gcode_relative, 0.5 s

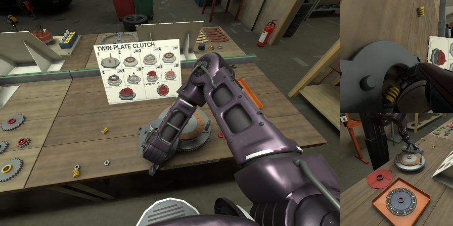R 399 -41 876, 24 -54 -81, 76 63 -19, 64, tips 37 5 104, 18 82 105, 3 80 106, -10 85 103, -32 104 71. Base. Head -13 52. Camera 123 -19 1436, 60 -14 -79, -23 -97 0

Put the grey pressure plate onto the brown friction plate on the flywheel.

G91 G1 X0.4 Y-0.4 Z0.1 A-0.1 B-0.1 C-0.1 S73.6
M100 (thumb) 4.3 -4.8 -1.8
M100 (index) 0.0 10.1 -3.0
M100 (middle) -2.0 12.3 -1.1
M100 (ring) -1.1 10.3 -3.1
